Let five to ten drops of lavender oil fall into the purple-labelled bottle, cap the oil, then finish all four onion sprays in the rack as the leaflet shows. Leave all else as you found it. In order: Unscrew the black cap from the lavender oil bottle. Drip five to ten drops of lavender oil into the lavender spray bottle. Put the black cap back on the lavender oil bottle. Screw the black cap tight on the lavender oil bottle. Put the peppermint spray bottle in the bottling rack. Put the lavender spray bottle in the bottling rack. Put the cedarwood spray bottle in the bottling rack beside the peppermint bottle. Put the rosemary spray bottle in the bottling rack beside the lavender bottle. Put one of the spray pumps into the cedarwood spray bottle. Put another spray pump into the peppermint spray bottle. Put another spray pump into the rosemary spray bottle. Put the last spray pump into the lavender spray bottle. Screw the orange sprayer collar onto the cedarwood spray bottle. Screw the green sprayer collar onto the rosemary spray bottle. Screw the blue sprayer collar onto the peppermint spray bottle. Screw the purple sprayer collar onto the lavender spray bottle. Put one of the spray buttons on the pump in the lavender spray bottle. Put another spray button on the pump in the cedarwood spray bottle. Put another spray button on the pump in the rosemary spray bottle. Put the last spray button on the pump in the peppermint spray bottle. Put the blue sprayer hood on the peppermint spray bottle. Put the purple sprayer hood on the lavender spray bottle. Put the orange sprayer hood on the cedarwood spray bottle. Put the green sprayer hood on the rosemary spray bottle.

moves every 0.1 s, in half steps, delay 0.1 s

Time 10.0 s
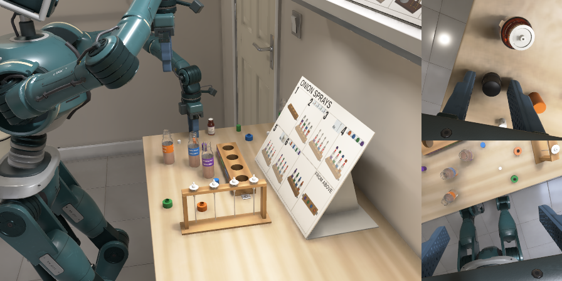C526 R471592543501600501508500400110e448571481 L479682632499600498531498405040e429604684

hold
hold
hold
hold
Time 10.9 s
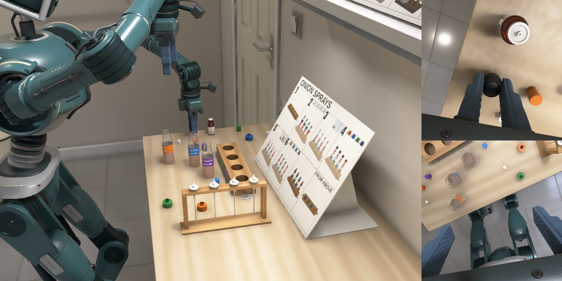C526 R473598548501600505485505401088e447568481 L478676632499600498531498405021e427601686

R521560557517586508460e511512512 L448448533
R521558557517588511467e513516513 L438462540
R519556556517588514500e517524514 L444476538
R518552555518590517500e517528508 L462486526
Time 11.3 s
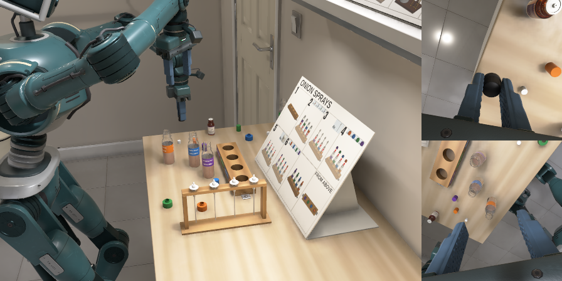C526 R475609558500599515436511424056e449570483 L468668639500600498531498405021e418598692

R516550551518590519500 L480494512
R516546551518588522500
R515544548518586525500
R515544548516586528500
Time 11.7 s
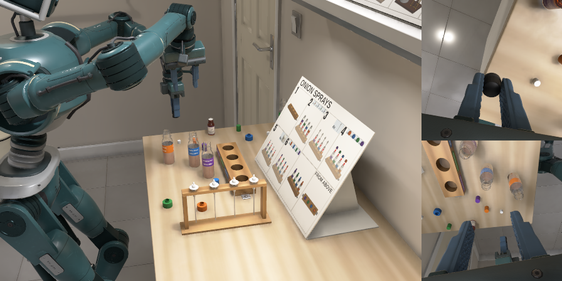C526 R477619570498596527402504479046e452575486 L464666641499600498531498405021e413598695

R517544547516586531500
R517544547517584534500e508514512
R518546545517584537500
R517544547517582539500
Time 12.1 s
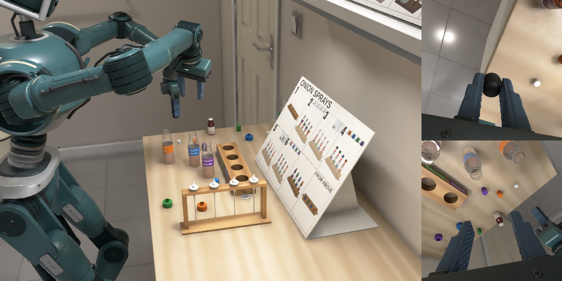C526 R479628581497592540410480539046e454578489 L464666641499600498531498405021e413598695

R515544545516580544500
R518542545515578545500
R517544547515578548500
R517544547517576549500
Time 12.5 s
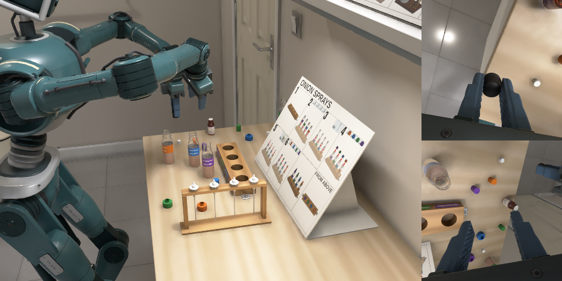C526 R483637592495585552455452575046e457583493 L464666641499600498531498405021e413598695

R514544547516574554500
R517544547515572555500
R515544548513570557500
R518546548515570558500
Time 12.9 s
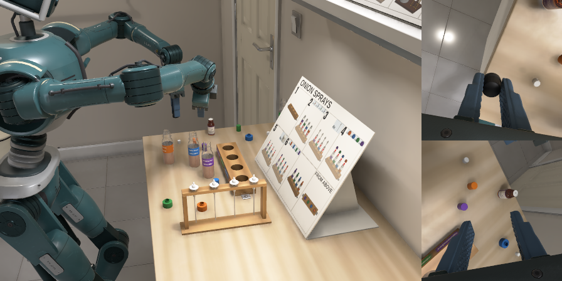C526 R487645603494577564519438576046e459590498 L464666641499600498531498405021e413598695

R517548549515566561500
R517552552516564564500
R518556555515562568500
R519560556515560568500
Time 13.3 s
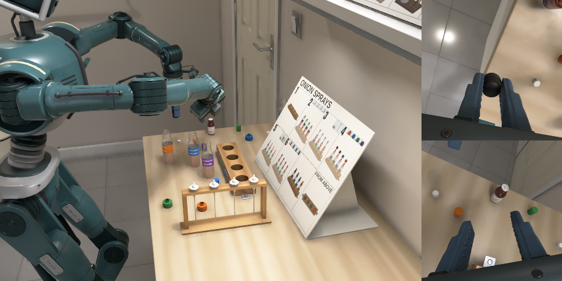C526 R493655613494567574576455547046e461598506 L464666641499600498531498405021e413598695

R517562559513556567500
R512562558513550561500
R505552548508532542500
R501540531505514519500
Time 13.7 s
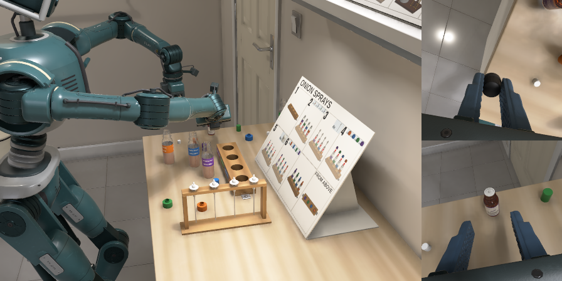C526 R497669625495557582599494511046e460612517 L464666641499600498531498405021e413598695

R499522514502504504500
hold
hold
hold
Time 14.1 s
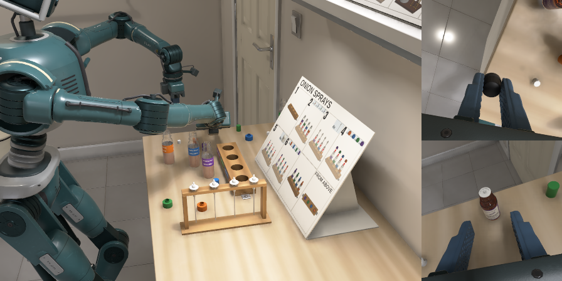C526 R497673628495556583600499507046e458618522 L464666641499600498531498405021e413598695

R501482498
R501464498
R502438501
R498420503
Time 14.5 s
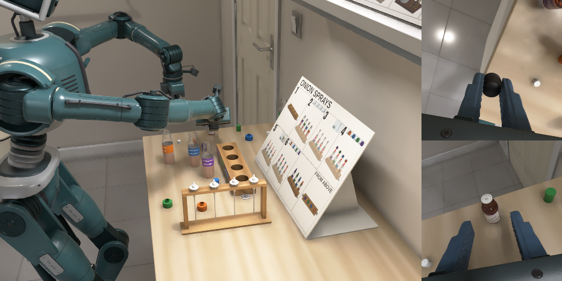C526 R497668627495556583600498507046e459615521 L464666641499600498531498405021e413598695

R498404503
R497400500
R497404498
R498414496
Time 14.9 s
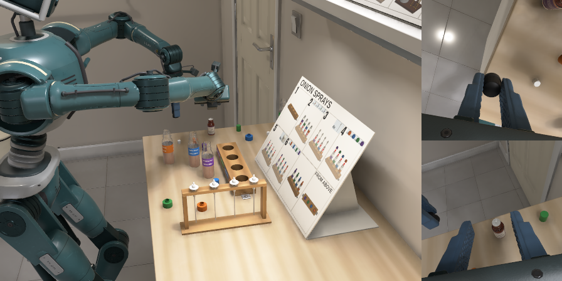C526 R497648628495556582600498507046e461601519 L464666641499600498531498405021e413598695

R498432499
R500454500
R502478501
hold
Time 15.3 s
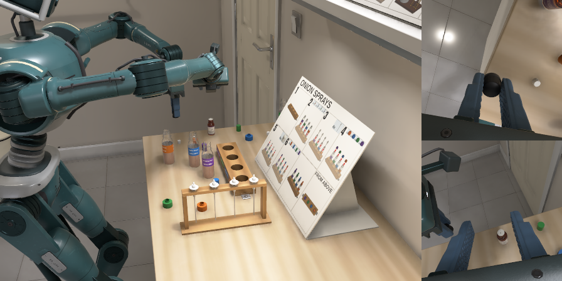C526 R496635627495556583600498507046e460592517 L464666641499600498531498405021e413598695

hold
R500500500
B500499501
B500495511
B501489528
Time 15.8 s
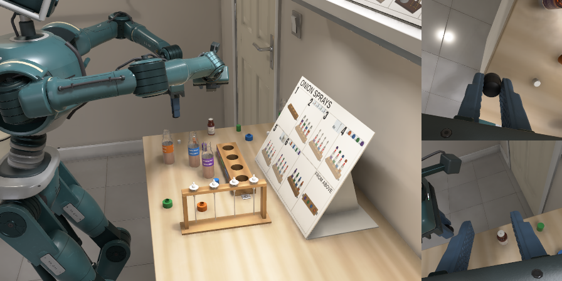C526 R496635628495556583600498508046e460591517 L464666641499600498531498405021e413598695

L500500500 B503483541
B503482543
B502487530
hold
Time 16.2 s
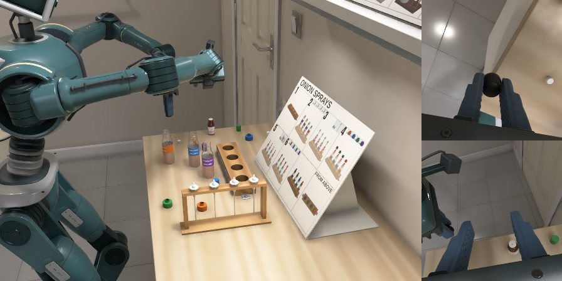C526 R490635635486556582598498519046e466591521 L457666645499600498541498409021e401598693

hold
hold
hold
hold
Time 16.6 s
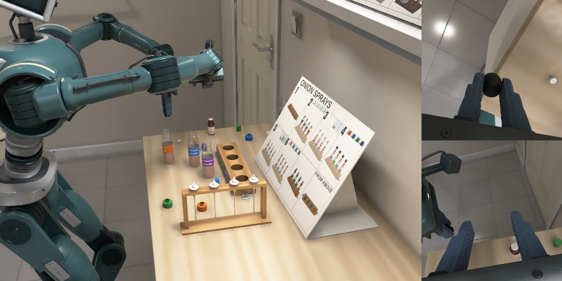C526 R490635635485556581598498519046e467591521 L456667645499600498542498409021e399598693

R498504499503490487500 L485500496
R497508500505478471500 L469500493
R494510498509466451500 L448500492
R494510498510456436500 L438500488
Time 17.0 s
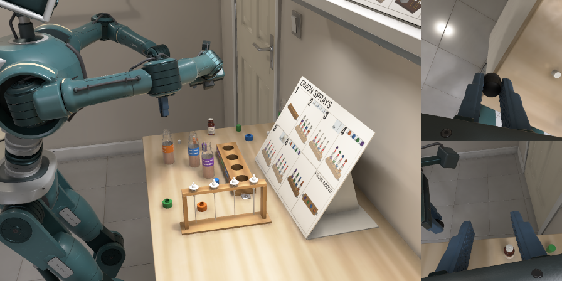C526 R489636635484556581594484529046e468593521 L452666644500600498542498409021e397598693

R493512497512450428500 L443498491
R493514499513446426500 L459498493
R496512499513446426500 L480500497
R497512498513446426500
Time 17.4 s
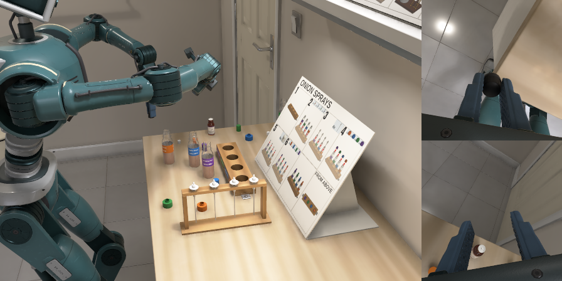C526 R486638635484557581558439554046e468598519 L442666642500600498542498409021e389599695

R495510496513446423500 L500500500
R494512498513446423500
R494510498514446424500
R496510499514446424500
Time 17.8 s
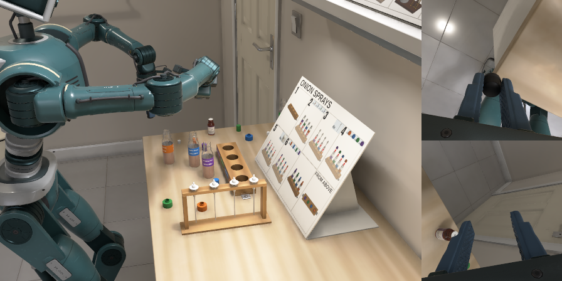C526 R484640634484558580494419558046e468603518 L441666642499600498542498409021e389599695

R496510499514446424500
R494510498511446425500
R494510498511446425500
R496508499514446424500
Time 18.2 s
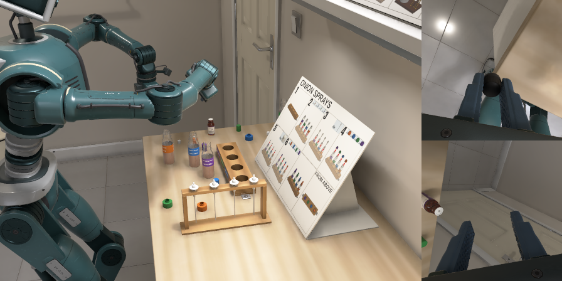C526 R482644633485559579434434536046e468609517 L441666642499600498542498409021e389599695

R496510499514446424500
R497510498514446424500
R497510498513446423500
R497510498513446423500
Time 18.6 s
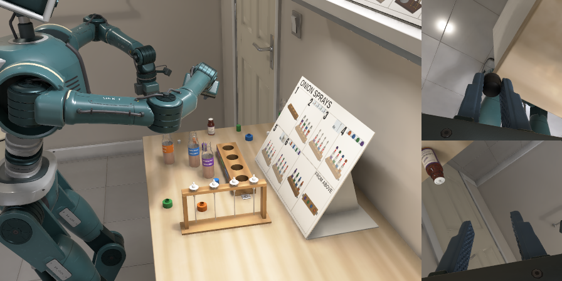C526 R481647631486559580402479498046e468614517 L441666642499600498542498409021e389599695

R496510499513446426500
R494510501514446424500
R494510501514446424500
R496508499513446423500
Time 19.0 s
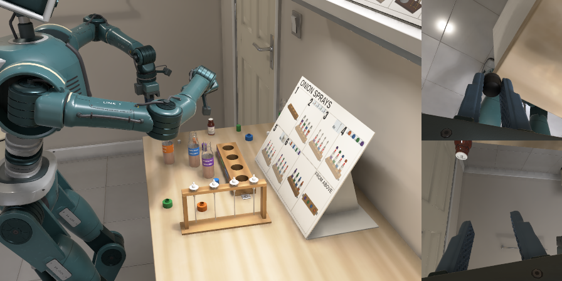C526 R481650631487558580414534461046e467618516 L441666642499600498542498409021e389599695

R497510498510448423500
R498510499511450422500
R498512499510450421500
R498512499508452419500
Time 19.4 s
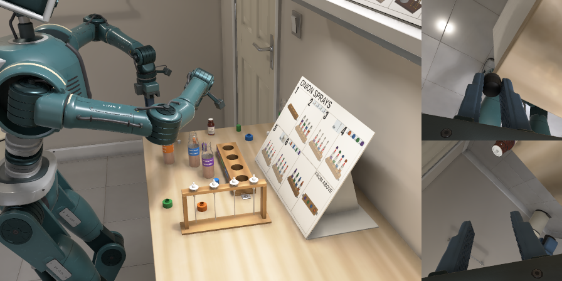C526 R483652630489558581464573442046e466621516 L441666642499600498542498409021e389599695

R500512500506452418500
R500512500505454420500
R501514498502454420500
R501514498499454418500
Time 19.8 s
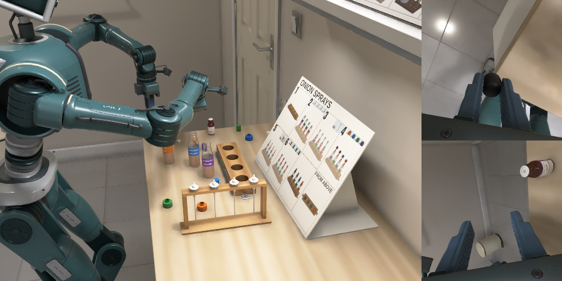C526 R484654631496559581530578445046e466622515 L441666642499600498542498409021e389599695

R503514500498456416500e505482497
R503516500494462418500e507472498
R504524498488482432500e507466503
R505532497485504445500
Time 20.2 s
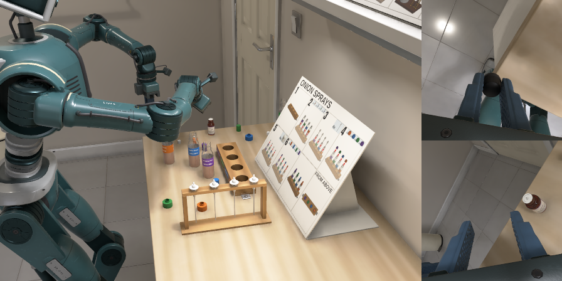C526 R485656631508560579581542460046e467619514 L441666642499600498542498409021e389599695

R508540499485520452500
R513546500485536458500e489528540
R517550501487546462500e484528559
R517546504492540468500e481526559
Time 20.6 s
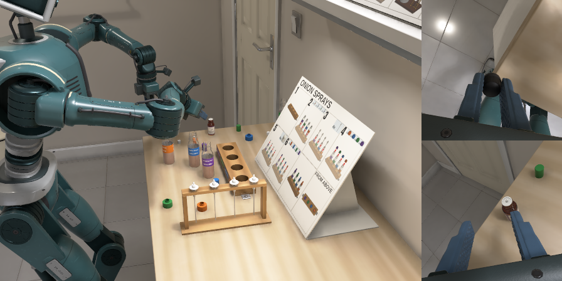C526 R487664631541561568581509442046e466619519 L441666642499600498542498409021e389599695

R518542507495524481500
R513534506499512492500
R507518501
hold
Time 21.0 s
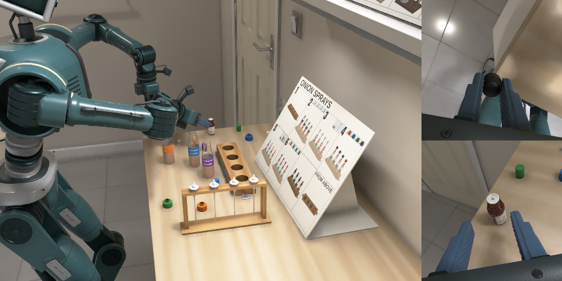C526 R489672631559556559571498430046e463624528 L441666642499600498542498409021e389599695

hold
hold
R509510505
R520518511
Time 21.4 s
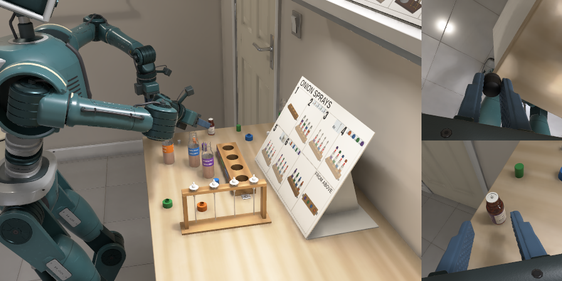C526 R490672631559556559571498430046e463624528 L441666642499600498542498409021e389599695

R528528517
R529530521
R525526520
R520518516
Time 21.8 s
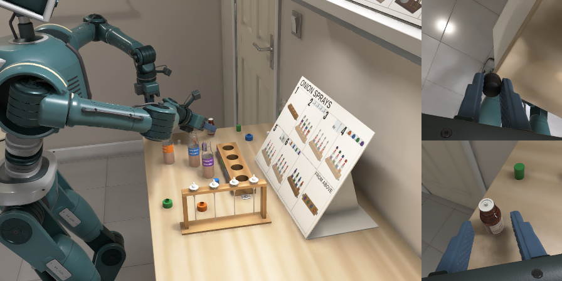C526 R495678635559556559571498430046e461626531 L441666642499600498542498409021e389599695

R513512510
R505506507
hold
hold
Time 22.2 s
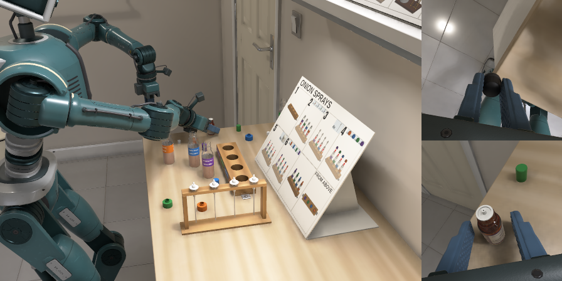C526 R497680637559556559572498430046e459627534 L441666642499600498542498409021e389599695

R501500498500500500460
R501500498500500500460
R500500500500500500460
R502500501500500500465
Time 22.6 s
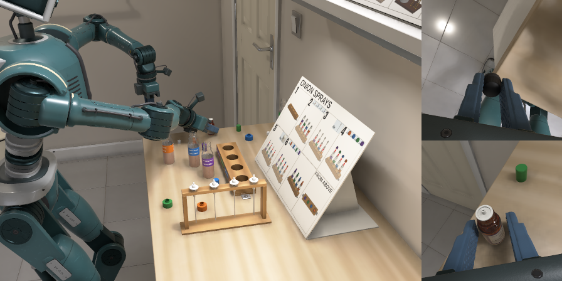C526 R498680637558556559572498430031e459627534 L441666642499600498542498409021e389599695

hold
R500500500
hold
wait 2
R500480500500500503500
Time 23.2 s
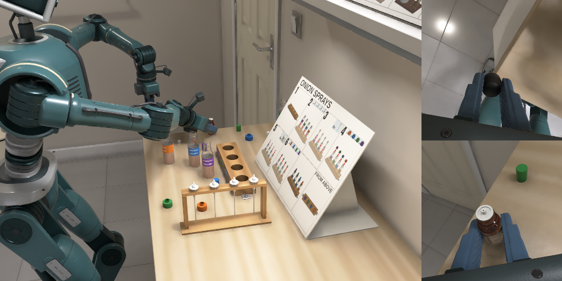C526 R498680637559556559572498430023e459627534 L441666642499600498542498409021e389599695

R500456500503500505500
R496430489510498513500
R492416475518498522500
R489414453528498532500
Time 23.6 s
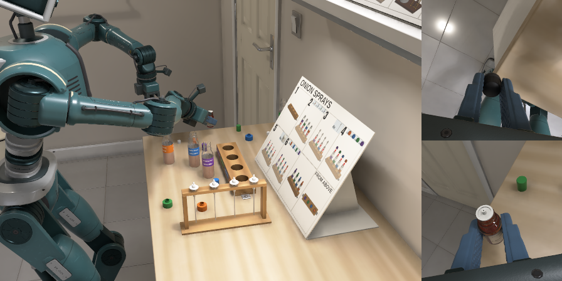C526 R497668635553557563572510431023e464621528 L441666642499600498542498409021e389599695

R484424436532496541500
R482440419532496546500
R481452408531496551500
R481466403528496551500
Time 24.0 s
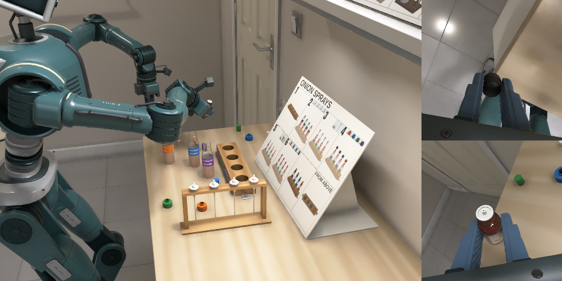C526 R494656621536556575566541437023e467618510 L441666642499600498542498409021e389599695

R481472398524494550500
R481474398521494550500e476486386
R483470397518496551500e462512390
R481472395516496551500
